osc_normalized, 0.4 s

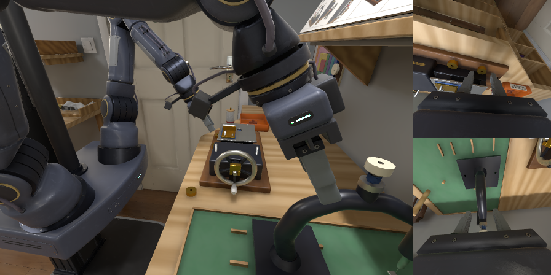R 619 -244 189, 50 0 -87, 0 100 -1, 50. L 426 181 71, 49 10 -87, -20 98 0, 38. Base. Camera 515 -451 335, -15 89 -44, 99 16 -1

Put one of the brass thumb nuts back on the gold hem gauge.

[0.000, 0.000, 0.000, 0.000, 0.000, 0.000, 0.09, 0.104, 0.016, -0.144, 0.000, 0.000, 0.000, 0.31, 0.000, 0.000, 0.000]
